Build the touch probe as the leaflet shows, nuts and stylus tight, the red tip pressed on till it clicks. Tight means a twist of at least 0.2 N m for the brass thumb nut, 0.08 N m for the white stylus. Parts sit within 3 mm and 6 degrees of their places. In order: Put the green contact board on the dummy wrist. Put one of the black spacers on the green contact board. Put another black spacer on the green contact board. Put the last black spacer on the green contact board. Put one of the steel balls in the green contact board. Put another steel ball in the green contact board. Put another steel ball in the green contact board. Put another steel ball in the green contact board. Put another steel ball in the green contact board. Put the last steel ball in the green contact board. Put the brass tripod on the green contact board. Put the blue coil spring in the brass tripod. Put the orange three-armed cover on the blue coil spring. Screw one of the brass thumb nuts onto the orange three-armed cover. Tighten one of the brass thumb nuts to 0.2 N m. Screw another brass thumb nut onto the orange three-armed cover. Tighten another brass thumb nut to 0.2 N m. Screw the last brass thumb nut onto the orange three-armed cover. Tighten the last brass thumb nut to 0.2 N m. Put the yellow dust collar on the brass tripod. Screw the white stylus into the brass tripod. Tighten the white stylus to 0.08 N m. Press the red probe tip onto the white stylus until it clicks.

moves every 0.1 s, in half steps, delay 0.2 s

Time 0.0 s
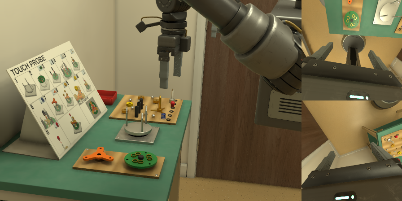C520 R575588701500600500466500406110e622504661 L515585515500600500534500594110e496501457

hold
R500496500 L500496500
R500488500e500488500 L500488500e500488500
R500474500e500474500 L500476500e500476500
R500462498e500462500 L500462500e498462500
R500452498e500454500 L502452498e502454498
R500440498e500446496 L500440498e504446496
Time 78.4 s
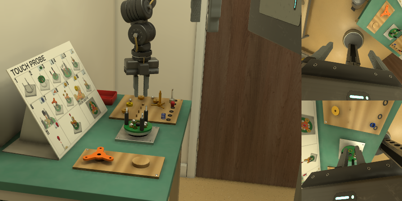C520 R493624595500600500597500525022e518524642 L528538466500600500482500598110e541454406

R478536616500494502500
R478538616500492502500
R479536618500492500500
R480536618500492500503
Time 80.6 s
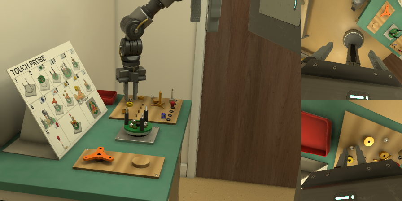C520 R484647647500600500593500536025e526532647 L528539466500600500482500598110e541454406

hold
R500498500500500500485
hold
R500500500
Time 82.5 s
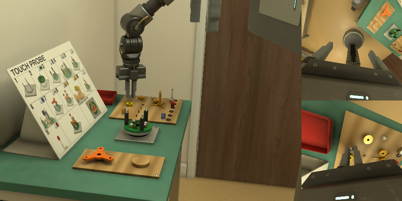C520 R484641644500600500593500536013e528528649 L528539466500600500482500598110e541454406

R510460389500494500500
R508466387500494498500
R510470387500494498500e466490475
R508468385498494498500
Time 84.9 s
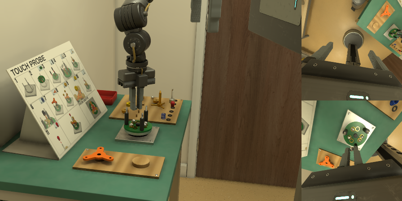C520 R491625564500600500587500549013e501528617 L528539466500600500482500598110e541454406

R500558500
R500556500e503530490
R500544500
R500530498
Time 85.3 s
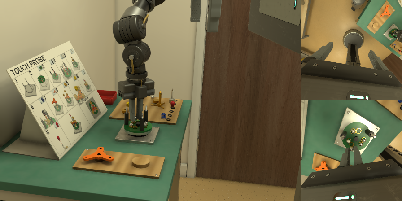C520 R491636565500600500587499549013e501535615 L528539466500600500482500598110e541454406

R502518500
hold
R500502500500500500510
R500500500500500500506
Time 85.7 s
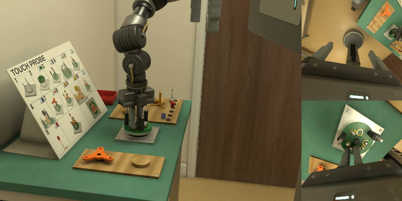C520 R491641564500600500587500549013e502537614 L528539466500600500482500598110e541454406

hold
hold
R500498500
hold
hold
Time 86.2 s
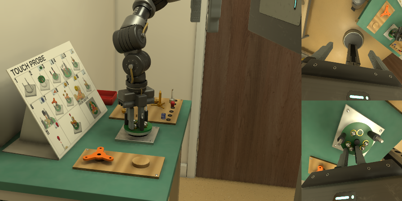C520 R491641564500600500587500549023e502537614 L528539466500600500482500598110e541454406

R500500500
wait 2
R500474500
R500444500
R500410504
R505400512
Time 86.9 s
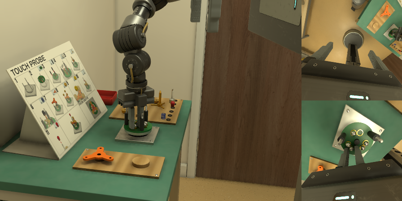C520 R491638565500600500587500549019e501534615 L528539466500600500482500598110e541454406

R507416537500512500500e512440547
R512448565500524498500
R517482597500536498500
R521500617500540498503
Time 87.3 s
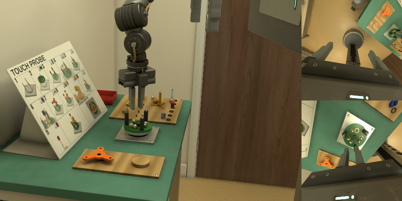C520 R492621569499600500589501545019e503524624 L528539466500600500482500598110e541454406

R521512627500544500500
R521514625500544500500
R521514623500544500500
R521510623500542500500
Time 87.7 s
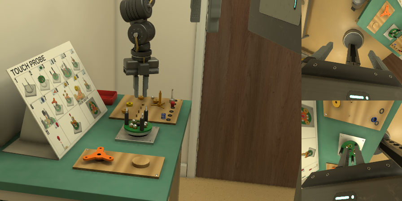C520 R495621590500600500598500520022e518523642 L528539466500600500482500598110e541454406

R521512625500542500500
R521512623500542500500
R521514623500544500500
R519512623502544500500
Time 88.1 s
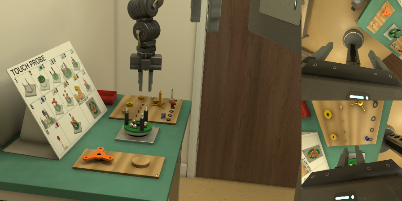C520 R499624614500600499600500491022e534521655 L528539466500600500482500598110e541454406

R521512625502544500500
R521512621500542500503
R521518617500542502500
R517526605500540502500
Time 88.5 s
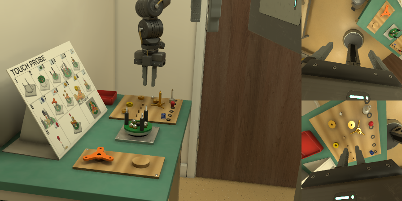C520 R503626638500600500593500463022e546519662 L528539466500600500482500598110e541454406

R513540579502530500500
R508552549502516500500e485514493
R502554522e475518488
R499546508
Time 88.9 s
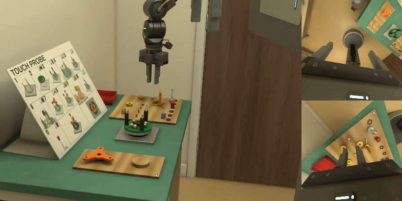C520 R506632656500600500582500443025e549520662 L528538466500600500482500598110e541454406

R500530502500500500500
hold
hold
hold
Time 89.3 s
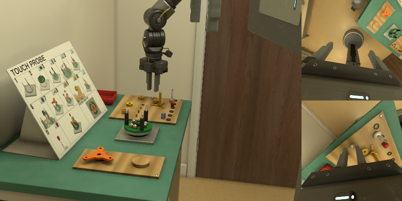C520 R506640658500600500581500442025e546523661 L528539466500600500482500598110e541454406

hold
R500500498
hold
hold
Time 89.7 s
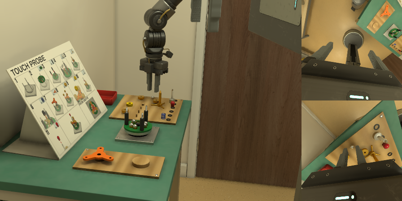C520 R506640658500600500581500442025e546523661 L528539466500600500482500598110e541454406

hold
R502518500
R500538502
R500544502
R500532502
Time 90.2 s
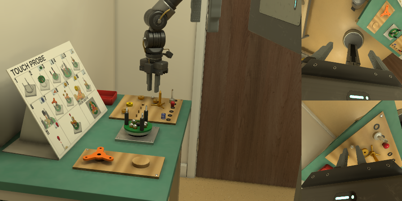C520 R507642658500600500581500442025e544524660 L528538466500600500482500598110e541454406

R500516500
hold
hold
hold
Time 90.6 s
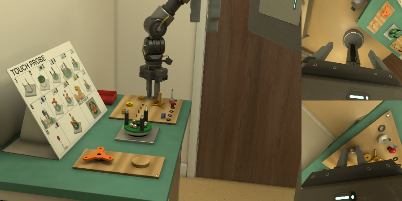C520 R506648658500600500581500442025e543527658 L528539466500600500482500598110e541454406

R500500498500500500485
hold
hold
hold
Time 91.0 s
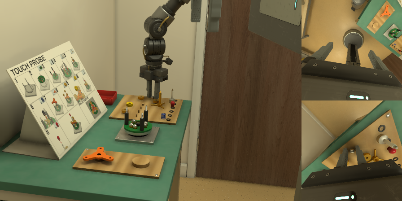C520 R506648658500600500581500442025e543527658 L528539466500600500482500598110e541454406

hold
hold
R500500500500500500497
R500500500500500500497
R500500500500500500497
R500500500500500500506
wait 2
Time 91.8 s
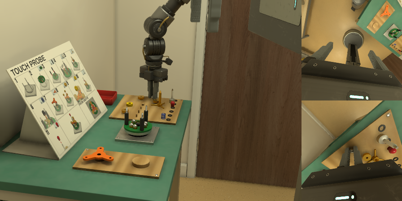C520 R506648658500600500581500442013e542527658 L528539466500600500482500598110e541454406

hold
R500474496
R499450486
R492436455500504500500
R487444419500506500500
R482454391500508500500
R479464383500508500500
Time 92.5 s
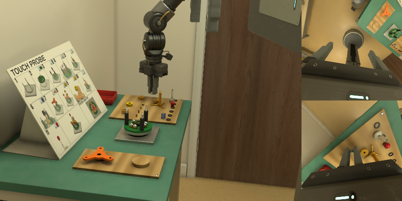C520 R506639653500600500580500441013e545522661 L528538466500600500482500598110e541454406

R479470381500510498500e454500478
R479472381500510498500e443500471
R481470381500510498500
R481470381500508500500
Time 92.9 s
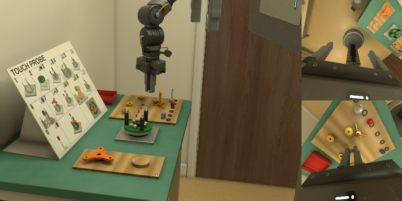C520 R502632631500600500577500436013e538522657 L528539466500600500482500598110e541454406

R481468379498508500500
R481470379498508500500
R481470381500510498500
R479470381500510498500e419504427
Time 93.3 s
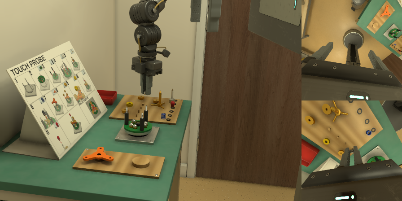C520 R498626608500600500573500432013e526524649 L528538466500600500482500598110e541454406

R480474385500508500500e423500425
R485482397500508500500e433504426
R489502427e452512440
R494522460
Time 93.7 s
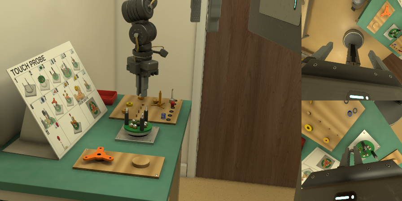C520 R495621586500600500569500427013e511525635 L528539466500600500482500598110e541454406

R499524488
hold
hold
hold
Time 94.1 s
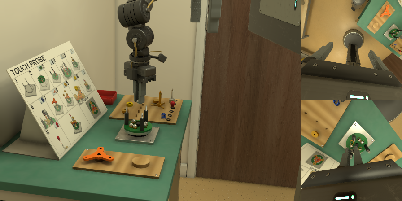C520 R494624578500600500567500426013e508527630 L528539466500600500482500598110e541454406

hold
hold
R500516500
R500534500
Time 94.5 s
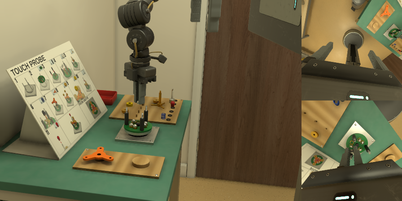C520 R494624578500600500567500426013e508527630 L528539466500600500482500598110e541454406

R502552502
R500558500
R500558500
R500550500
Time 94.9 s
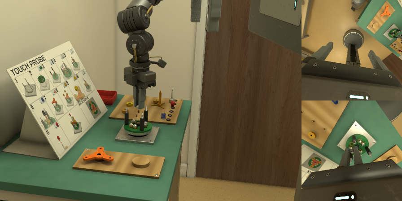C520 R494631578500600500567500426013e509532629 L528539466500600500482500598110e541454406

R500538500
R502524500
hold
R502504500500500500510
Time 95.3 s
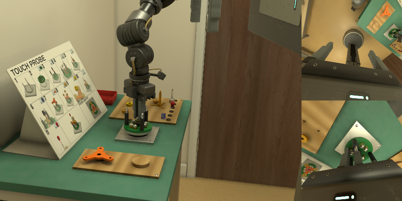C520 R493640578500600500567500426013e509537627 L528539466500600500482500598110e541454406

R500500500500500500506
hold
hold
hold
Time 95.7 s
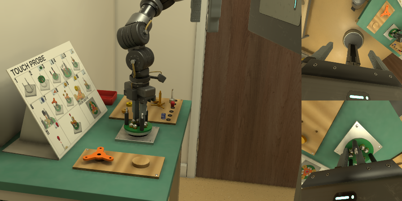C520 R494641578500600500567500426023e509538627 L528539466500600500482500598110e541454406

hold
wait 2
R500474500
R500446502e497466512
R500412504e498444522
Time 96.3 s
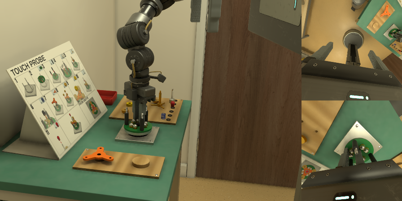C520 R494641578500600500567500426019e509537627 L528539466500600500482500598110e541454406

R505402514e503436528
R516422547
R530460584
R538494611
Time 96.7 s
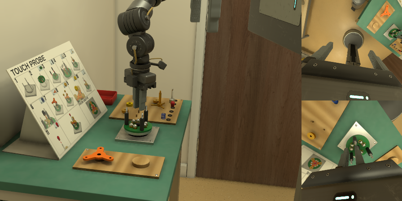C520 R494624580500600500567500426019e510526633 L528539466500600500482500598110e541454406

R541508619
R541514621
R541514617
R538512615
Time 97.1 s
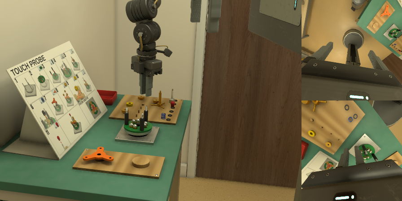C520 R501623600500600500567500426019e526523649 L528539466500600500482500598110e541454406

R538512613
R538512611
R536514605
R528510584
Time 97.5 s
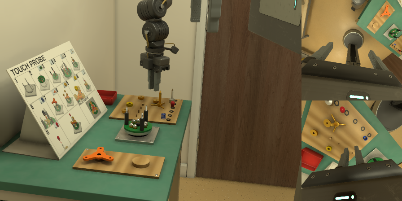C520 R508625622500600500567500426019e543520660 L528539466500600500482500598110e541454406

R519506557
R511502529
hold
hold
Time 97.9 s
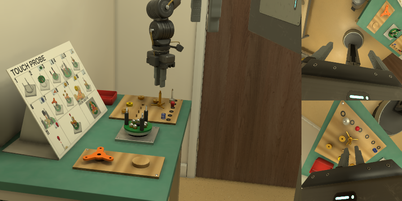C520 R513627637500600500567499426019e552518664 L528538466500600500482500598110e541454406

hold
hold
hold
R500520498
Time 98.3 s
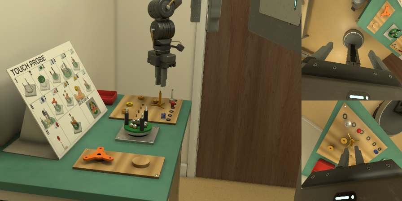C520 R513627638500600500567500426019e552518664 L528539466500600500482500598110e541454406

R500542496
R500558498
R498556500e471518487
R500544500
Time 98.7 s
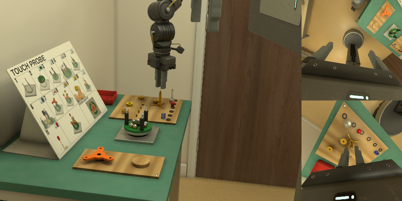C520 R513632637501600500567500426019e549521662 L528538466500600500482500598110e541454406

R498528498500500502500
R502514500
hold
R500500500
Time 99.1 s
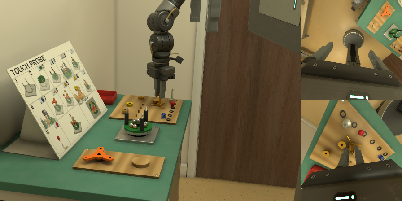C520 R513640637500600500567500426019e545523660 L528539466500600500482500598110e541454406

R500500500
R500500500500500500488
R500500500
hold
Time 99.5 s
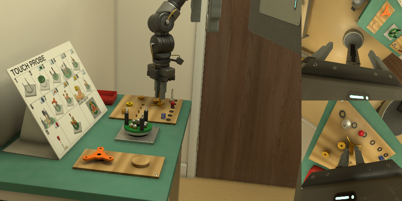C520 R513640637500600500567500426019e545523660 L528539466500600500482500598110e541454406

hold
hold
R500500500500500500496
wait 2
R500474498
R497448492500498500500
R489432465500488500500
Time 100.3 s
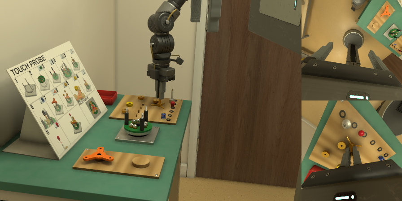C520 R513640637500600500567500426009e546523661 L528539466500600500482500598110e541454406

R482438431500474500500
R471446404500462500500
R466452395500458500500
R464456391500458498500
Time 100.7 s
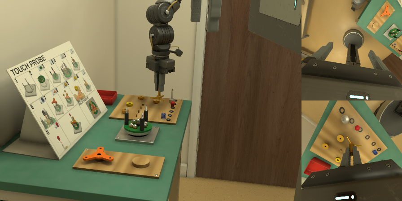C520 R511629629499600500575500434009e544520660 L528538466500600500482500598110e541454406

R466458391500458498500
R468456390500456500500e413494446
R468456390500456500500
R468454390500456500500
